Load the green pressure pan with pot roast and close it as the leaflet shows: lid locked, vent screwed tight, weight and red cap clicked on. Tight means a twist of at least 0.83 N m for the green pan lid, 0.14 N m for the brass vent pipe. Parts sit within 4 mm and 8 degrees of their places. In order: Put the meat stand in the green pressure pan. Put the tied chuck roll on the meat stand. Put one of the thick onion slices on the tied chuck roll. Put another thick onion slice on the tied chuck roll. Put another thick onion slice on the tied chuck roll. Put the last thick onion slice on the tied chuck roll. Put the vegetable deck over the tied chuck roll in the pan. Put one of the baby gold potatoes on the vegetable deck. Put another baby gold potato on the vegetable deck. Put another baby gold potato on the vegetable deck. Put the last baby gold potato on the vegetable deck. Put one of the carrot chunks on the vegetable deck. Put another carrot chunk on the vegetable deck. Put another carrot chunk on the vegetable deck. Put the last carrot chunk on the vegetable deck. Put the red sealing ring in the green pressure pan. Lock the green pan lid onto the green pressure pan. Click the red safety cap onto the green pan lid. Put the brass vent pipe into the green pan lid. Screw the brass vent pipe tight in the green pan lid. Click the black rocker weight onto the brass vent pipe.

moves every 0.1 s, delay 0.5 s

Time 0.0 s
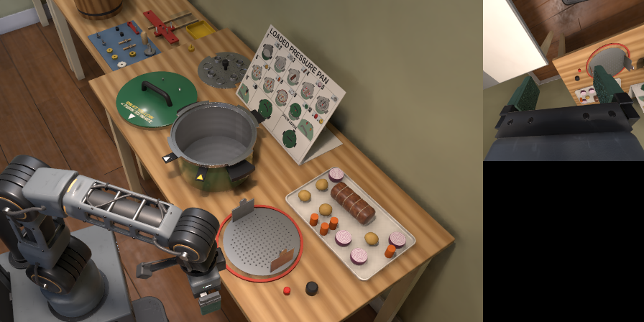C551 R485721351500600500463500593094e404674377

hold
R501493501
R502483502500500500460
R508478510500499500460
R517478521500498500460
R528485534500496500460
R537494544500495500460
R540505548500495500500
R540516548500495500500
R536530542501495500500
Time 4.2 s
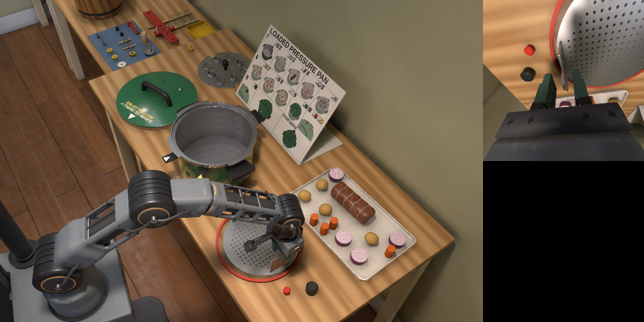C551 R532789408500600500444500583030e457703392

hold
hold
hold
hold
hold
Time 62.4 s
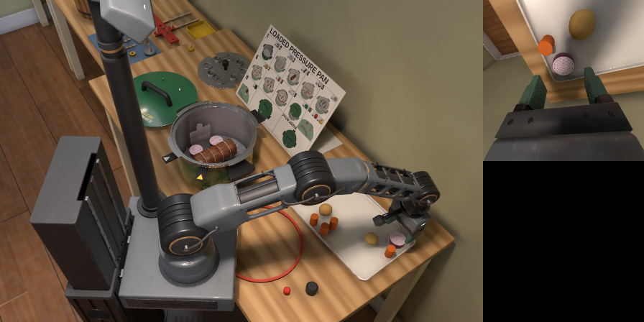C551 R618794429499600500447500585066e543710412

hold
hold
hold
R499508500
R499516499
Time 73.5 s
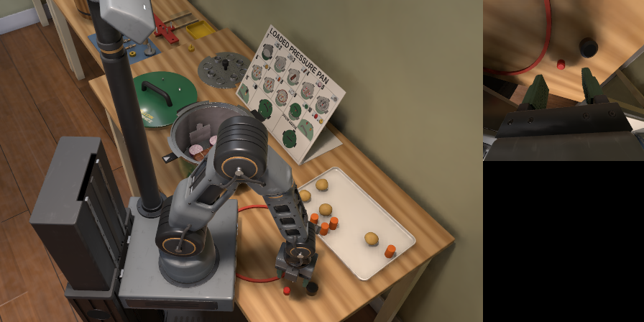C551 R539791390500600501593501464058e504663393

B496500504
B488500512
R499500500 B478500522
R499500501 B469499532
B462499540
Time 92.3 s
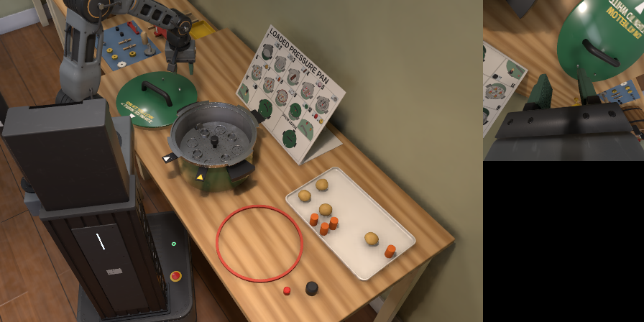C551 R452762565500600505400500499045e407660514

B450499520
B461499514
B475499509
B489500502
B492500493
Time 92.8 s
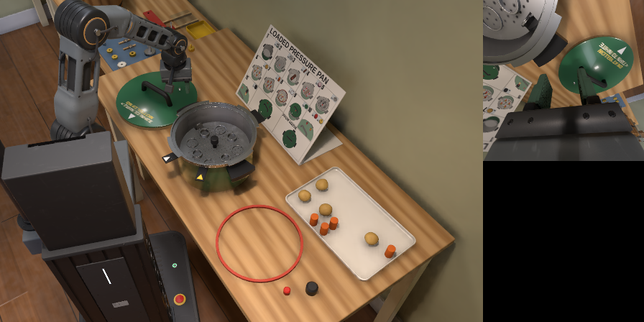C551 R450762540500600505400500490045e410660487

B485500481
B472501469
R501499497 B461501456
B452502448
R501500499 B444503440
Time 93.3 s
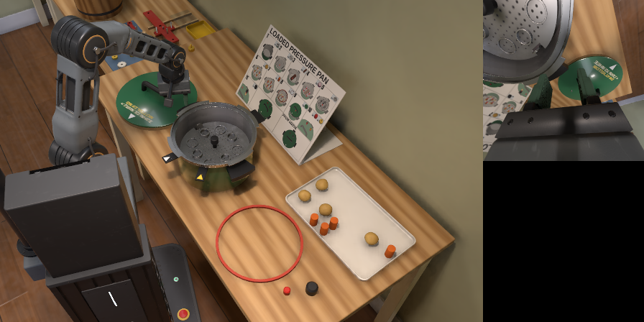C551 R450761528499600505401500486045e412660470

B438504433
B435504431
R500499500500501500500 B433504431
B435504432
B439504436
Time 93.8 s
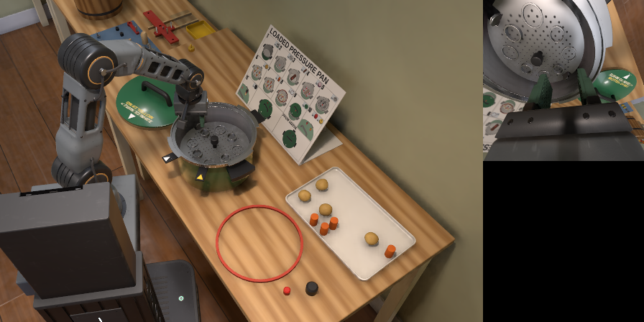C551 R468762501500600505400500501045e420660452

R499501502 B445503443
B452502452
B462502461
R500500502 B473501471
R500500502 B485501484
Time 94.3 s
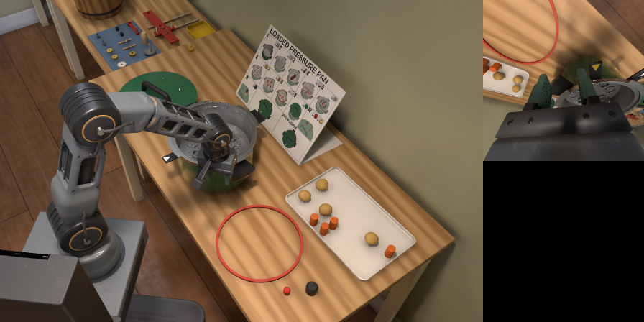C551 R489761446502600505404500527045e430660412

R499500502500499500500 B498500494
B511500488
B525500472
B538499454
R502501501 B548497440
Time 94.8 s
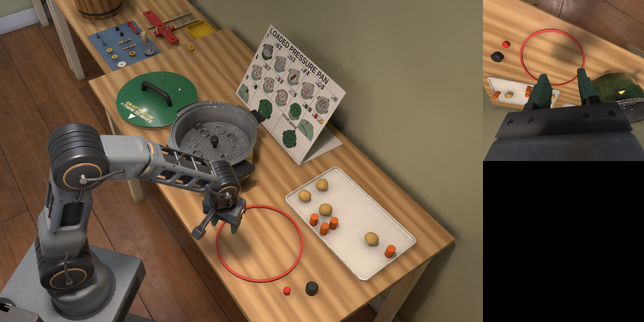C551 R494761412502600505409500542045e431660385

B556496432
R501500499 B561496429
B563496429
R500500499500501500500 B562496429
B556496436
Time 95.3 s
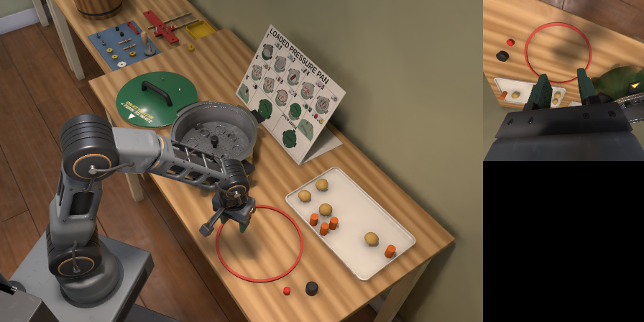C551 R502761415503600505413500549045e435660390

B547497446
B537498460
R499499500 B525499475
B512499489
R499499500500499500500
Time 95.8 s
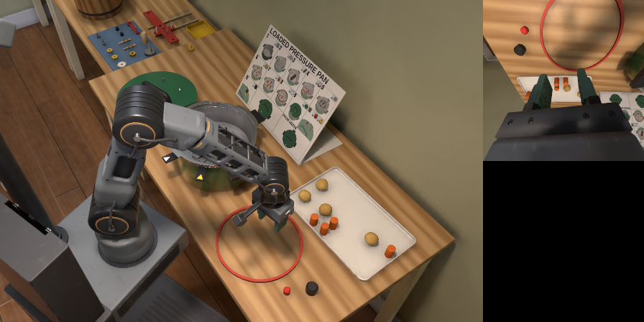C551 R526762416504600504430500571045e455660410

hold
hold
hold
hold
R501489500 B500500500
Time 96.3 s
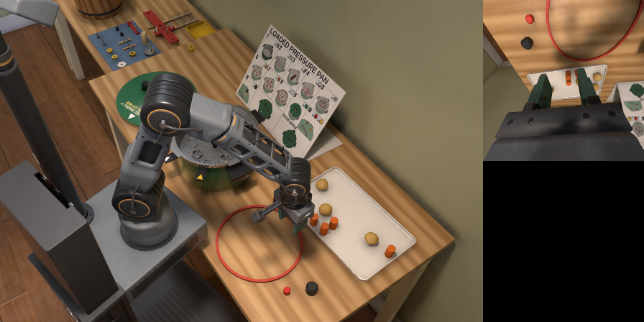C551 R537762416504600503438500578045e467660418

R505479502500501500511
R519476505500504499500
R535479508501508499500
R551489511501511499500
R560500512501513499500
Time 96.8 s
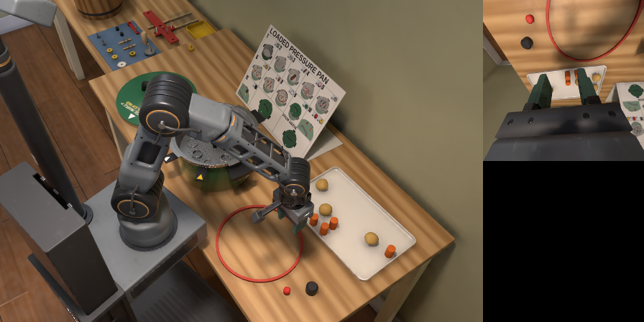C551 R536761416504600503437500578045e467660418

R561514513501513498500
R559527513501512498500
R555537512501511498500
R551543510501511497500
R549546509500511497500
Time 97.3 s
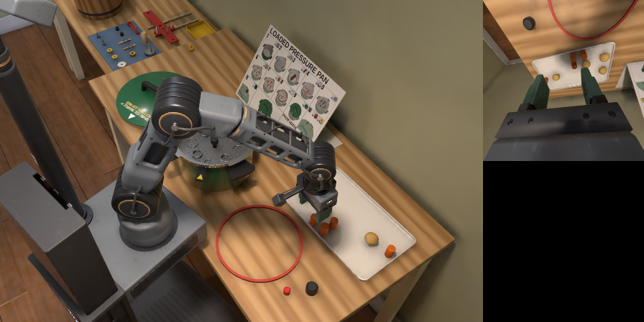C551 R554751420506600504448500585056e473662419

R547545510500510498500
R542546510501509498500
R534546507501507498500
R520540503500504498500
R507533501
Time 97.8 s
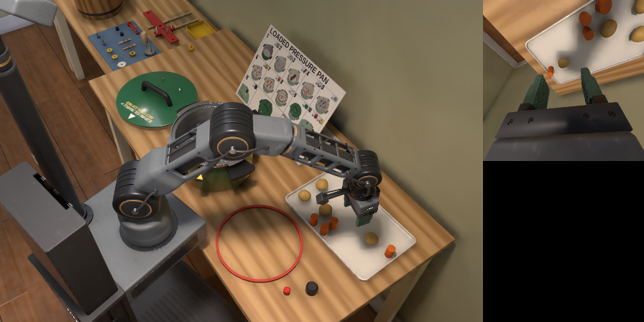C551 R584768426509600503468500595056e499682422

R501520500
R500512500
R501505500
hold
R499501500
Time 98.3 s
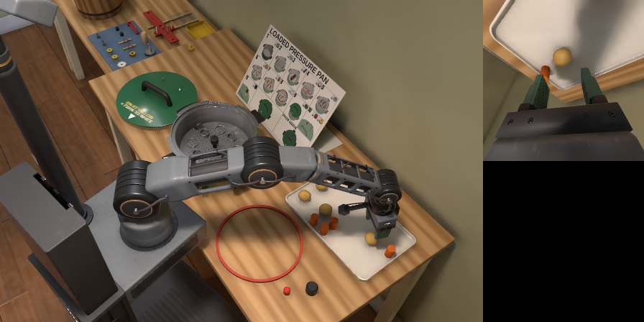C551 R601791430511599502480500598056e515711424

hold
R500500500
hold
hold
hold
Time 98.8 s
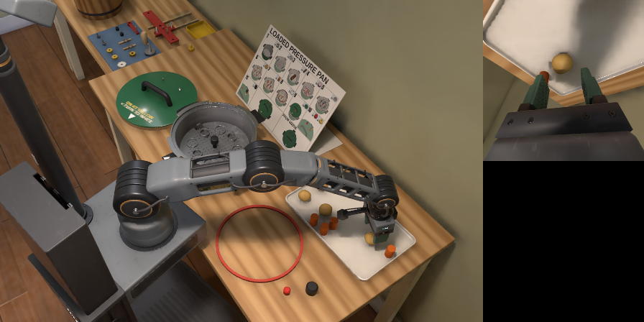C551 R601795430512599502480500598056e516715424

R499512499
R498524499
R499528499
R500522500500500500478
R501513500
R501506500
hold
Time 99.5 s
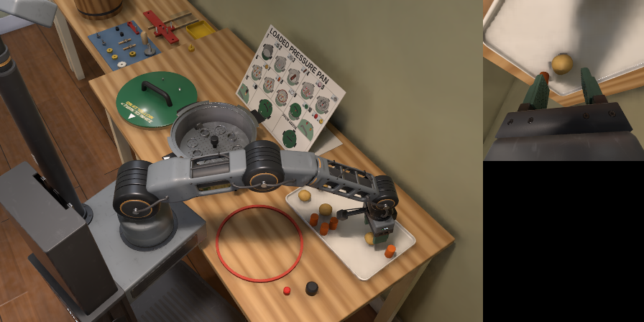C551 R601797430512599502480500598056e516715424

hold
hold
hold
R500489500
R500475500500500500495
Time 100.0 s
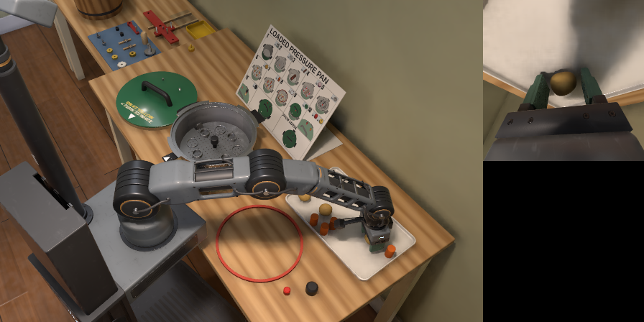C551 R601807429512599502480500598052e518722424

R500457500
R499445500
R498437501
R496435503
R489437509500499500500
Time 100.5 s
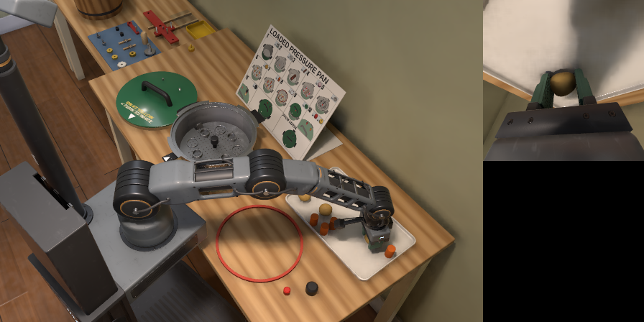C551 R601806429512599502480500598038e517721424

R481440517500497500500
R470451526500495501500
R462463533500494501500
R455476538500494501500
R450487541500493500500
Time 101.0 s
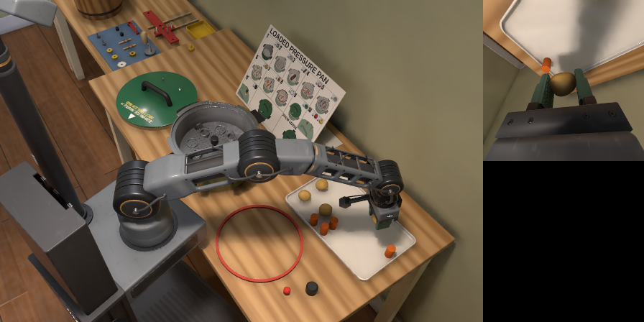C551 R600777430512599502480500598037e512703424

R448496542500493500500
R448500542500493501500
R449501542500493501500
R448500542500492501500
R448500542501492501500
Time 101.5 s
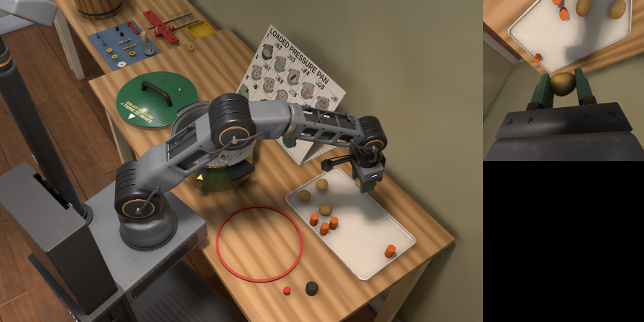C551 R583753444512599503472500596037e496680429

R448500542501493501500
R448501543500493501500
R448501543500492500500
R448502543501492500500
R448503543501493501500
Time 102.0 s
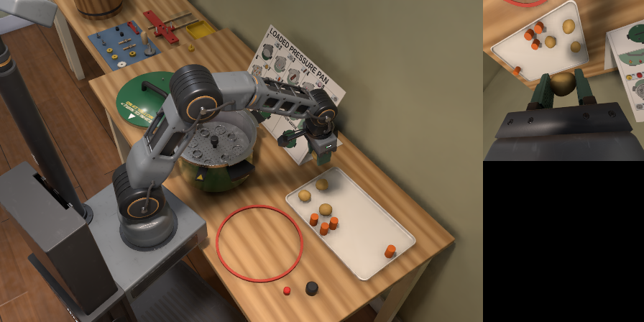C551 R555752466512599504459501591037e478667435

R448504543500493501500
R448504544500493501500
R448505544500492501500
R448507542500492501500
R449508541501493500500
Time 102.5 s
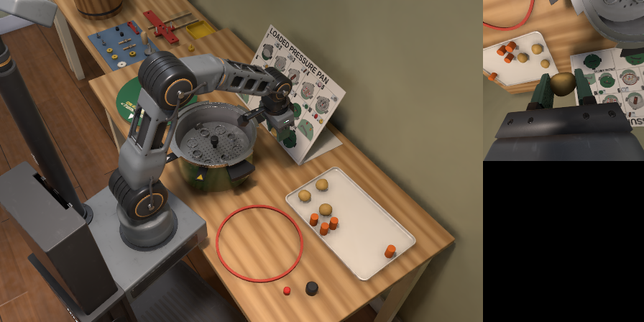C551 R527752488511599506447501585037e464661439

R453508539501494500500
R466512528501495501500
R480517517500497501500
R491515508
R497510503
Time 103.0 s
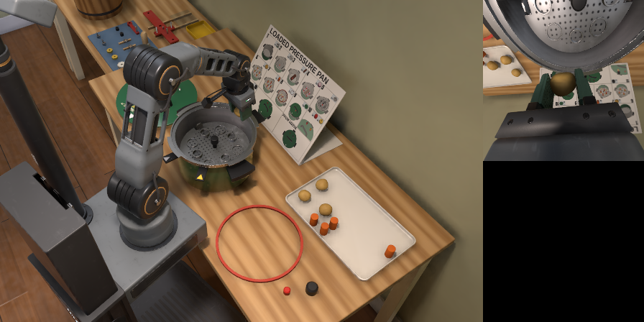C551 R500754511510599507436501577037e456661446

hold
hold
R500500500
hold
hold
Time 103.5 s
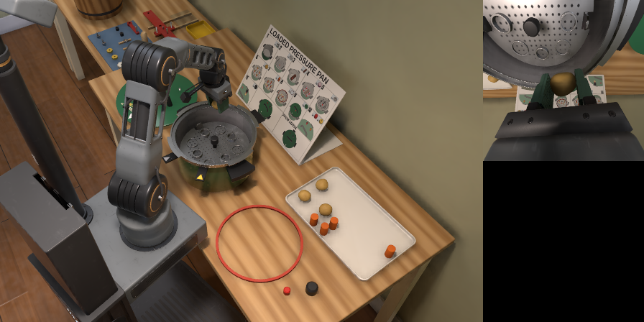C551 R484761523509599508431500572037e454664454

R502510500
R503521500500499500500
R502532500
R501537499
R500533499
R500524500
R500515500
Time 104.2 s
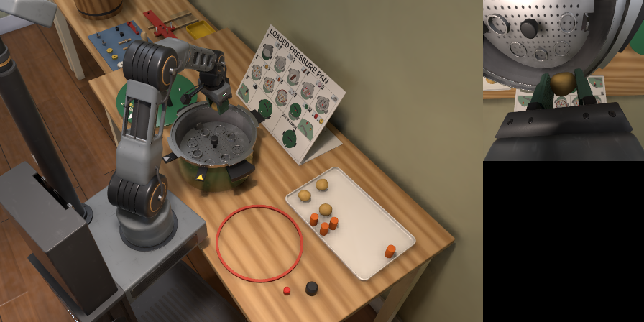C551 R484764523509599508431500572037e454665455

R500508500
R500503500
hold
hold
hold
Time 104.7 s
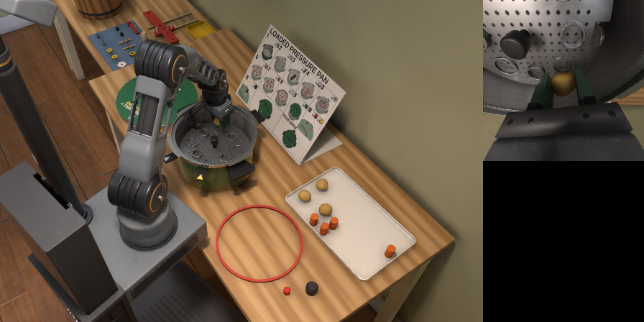C551 R485780523509599508430500572037e458671464

hold
R500505501
R500509501501501500500
R500509501
R500506500500500500514
R500504500500500500510
hold
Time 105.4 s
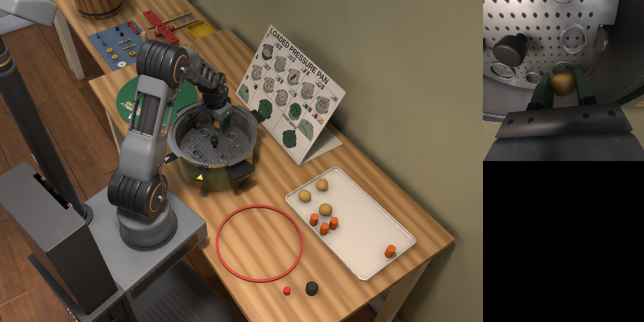C551 R485782523509599508430500572037e458672465

hold
hold
hold
hold
hold
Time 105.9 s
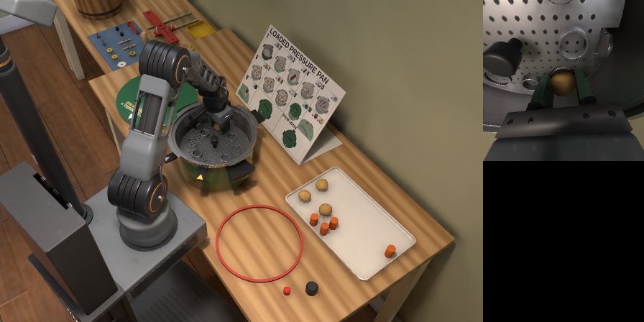C551 R485786524509599509431500572037e459673467

R500490500
R501478499500499500500
R506464496500497500500
R514456492500494500508
R528461485500487500500
R540473479500481500500
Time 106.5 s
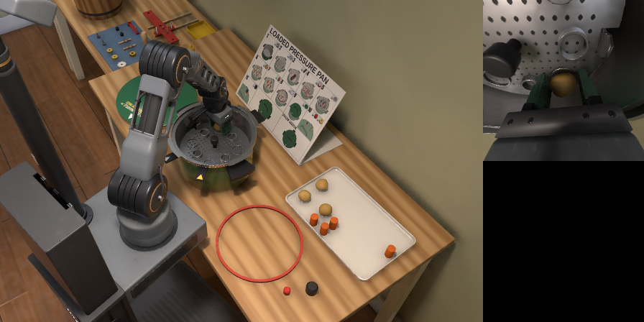C551 R485786524509599509431500572047e459674467

R548487474499478500500
R552495472499476500500
R553500471500475500500
R554501471500474499500
R554501471500474499500
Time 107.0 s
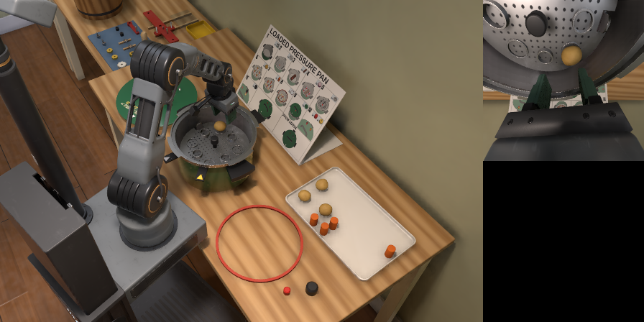C551 R491768520508599510424500565047e458666456

R553502472499475499500
R552507472499475499500
R551513473500476500500
R550521473500477500500
R548526474500477499500
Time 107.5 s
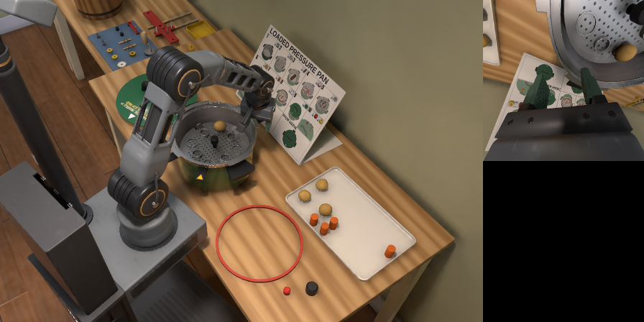C551 R519765505503599512403500525055e469667449

R546531475500478499500
R543534478500479499500
R534536483500484499500
R524537488500489499500
R513532494499494499500
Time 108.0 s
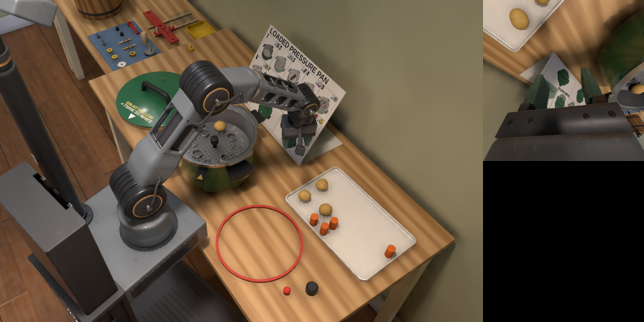C551 R546770490497599512402499480055e486676447

R504526498
R500516501
R499510501
hold
R500501500
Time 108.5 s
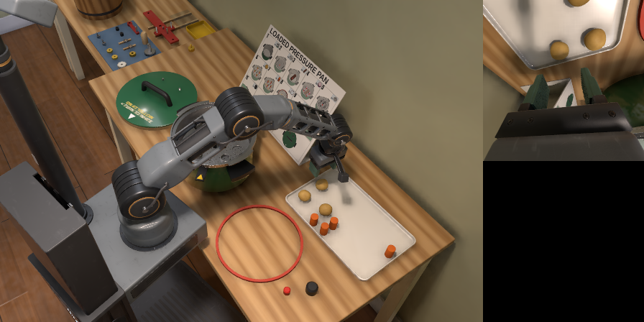C551 R567788480493599511414500450055e503695446

hold
hold
hold
R500511500
R500523500
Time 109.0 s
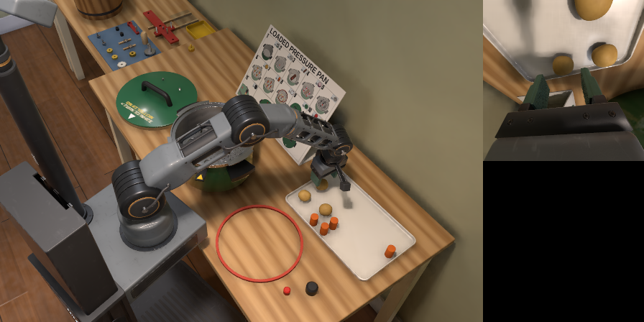C551 R568796479494599510415500448055e506700447

R500526500
R500521500
R499512500
hold
R500500500
R500500500500500500479
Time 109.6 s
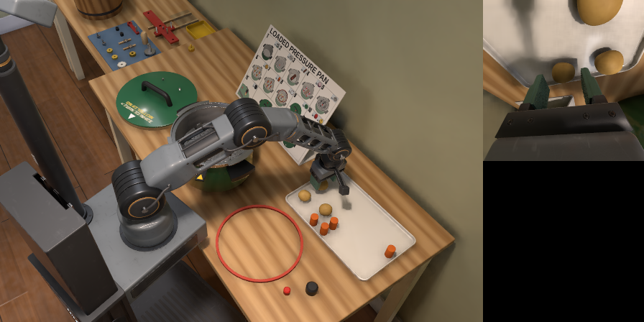C551 R568802479494599510415500448055e507703448

hold
hold
R500500500
hold
hold
R500500500500500500493
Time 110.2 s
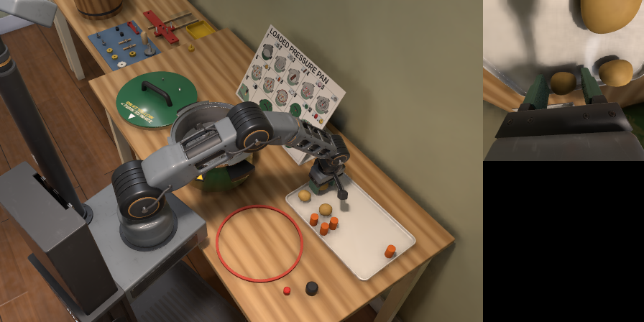C551 R568807479494599510415500448055e508706448

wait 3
R500490500
R500477501
R500460501
R499447501
R495439501
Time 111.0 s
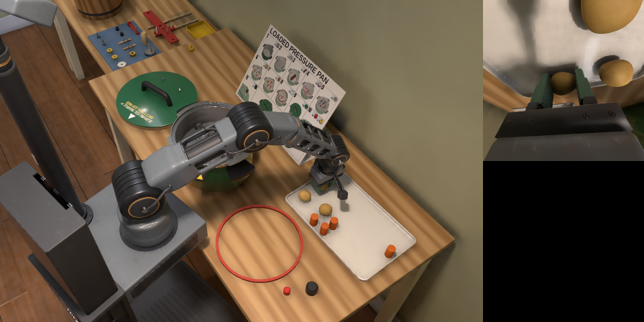C551 R568807479494599510415500448038e508706448

R489439502500499501500
R479443505500498501500
R468449509500498501500
R456463513500497500500
R447477515500497500500
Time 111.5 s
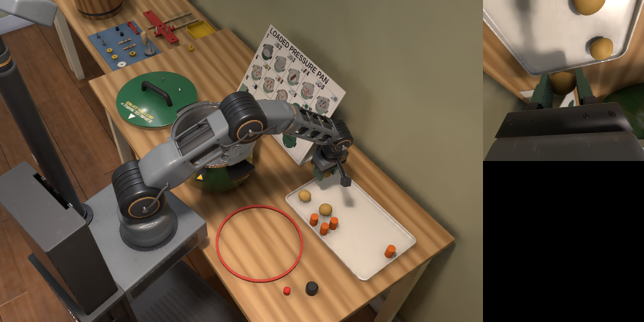C551 R567788480494599510415501448038e504697447

R441490516500497501500
R440497517500496501500
R439502517500496501500
R439505517500496501500
R439507517500496501500
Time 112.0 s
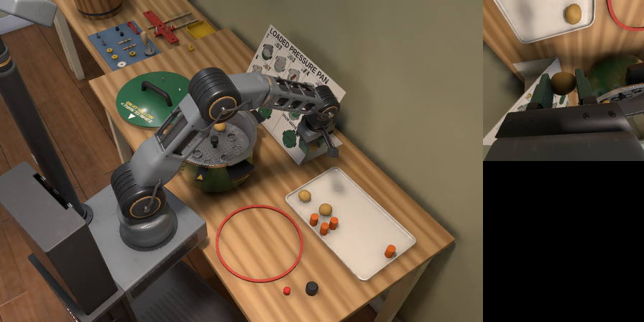C551 R551762484494599510417501445038e489677444

R439508518500496500500
R439509518500496500500
R440509517500497501500
R439510516500497501500
R439510516500496501500
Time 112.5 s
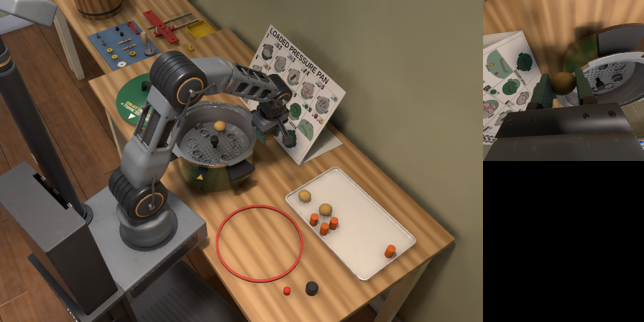C551 R519762493493599510420500439038e470665443

R441510517500496501500
R444511517501497500500
R454516514501497500500
R467521509
R484525505500499501500
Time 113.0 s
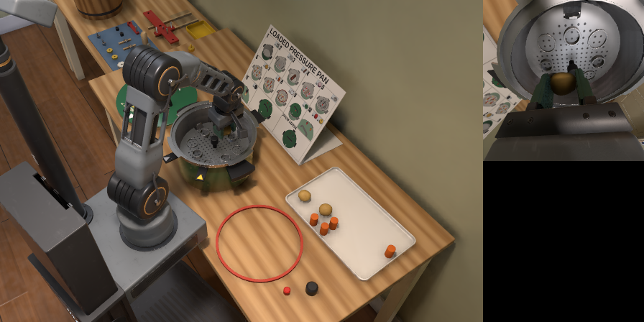C551 R486767501492599509424500435038e457661444

R494525501
R499518500
R500510500
R500504500
hold
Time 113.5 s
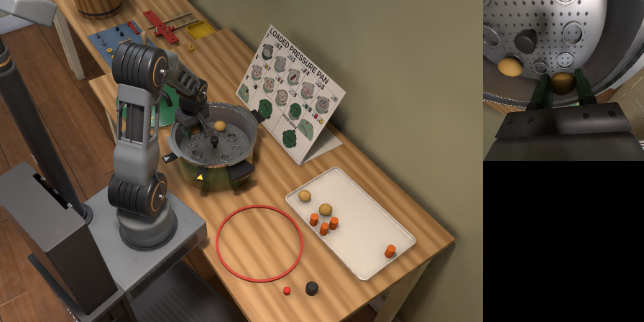C551 R462775508492599509428500431038e450661449

R500500500
hold
hold
R500505501
R500510500
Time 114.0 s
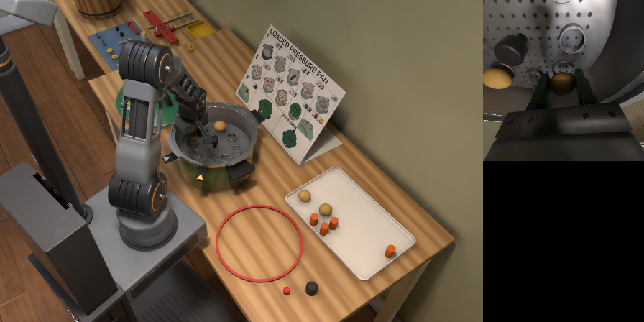C551 R462782508492599509428500431038e451664455

R500510500
R500507500500500500514
R500503500500500500509
hold
hold
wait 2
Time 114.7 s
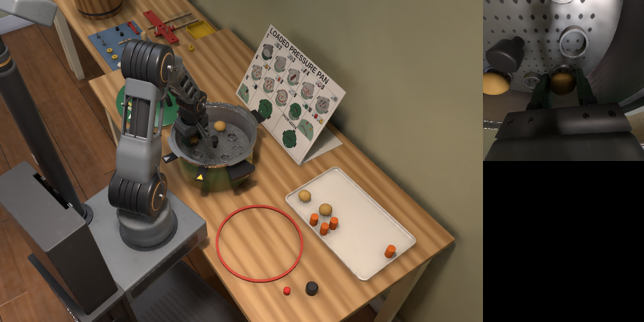C551 R462785508492599509428500431038e452666458

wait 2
R500490500
R501478500
R507463497
R516454493500500500508
R531461486499500499500
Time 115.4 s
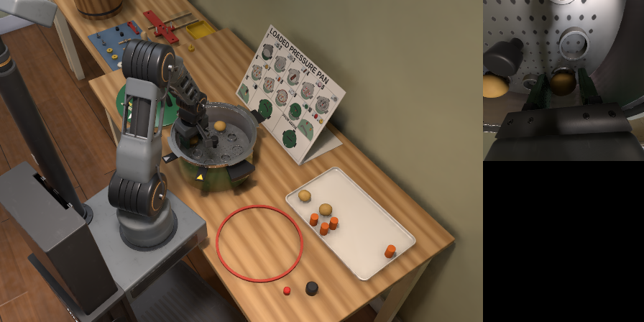C551 R462786508492599509428500431047e452666459

R544473479498501499500
R553487476498501499500
R557496475498501498500
R559501474
R560502473498500498500
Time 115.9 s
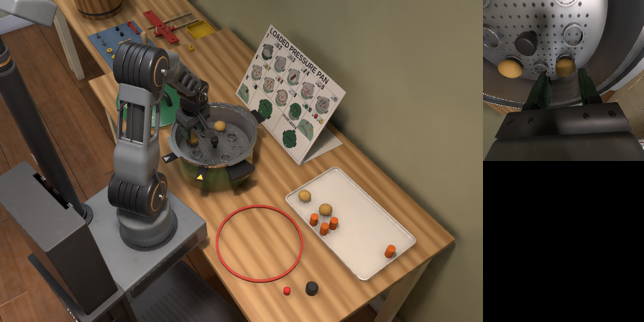C551 R465772507492599509428500431047e450661447

R560502473498501498500
R560503474498501498500
R559508475498501498500
R557514475498501498500
R555520476498500497500
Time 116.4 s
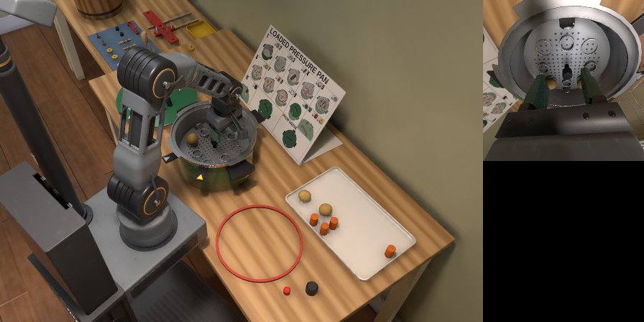C551 R492764495494600507427500432055e456660441

R553526476498500497500
R551531477498501498500
R549535478498501498500
R540537481
R529537486499500499500
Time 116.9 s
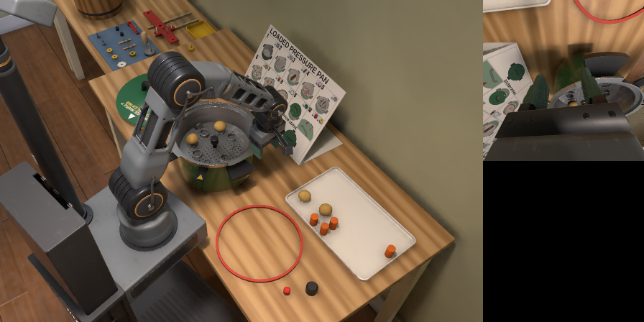C551 R523767481496600504426500433055e471665442

R516534492
R506528497
R501518500
R500510500500500499500
R500505500
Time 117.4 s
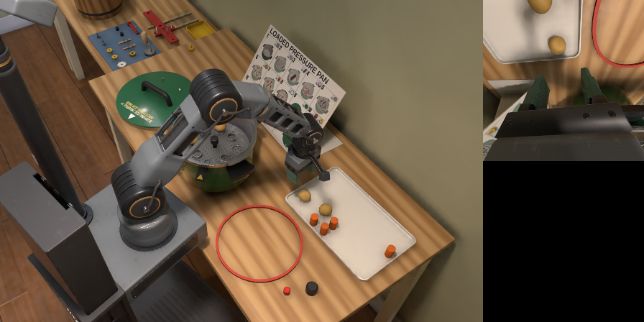C551 R549784470499600501425500434055e491678443

hold
R500501500
hold
hold
hold
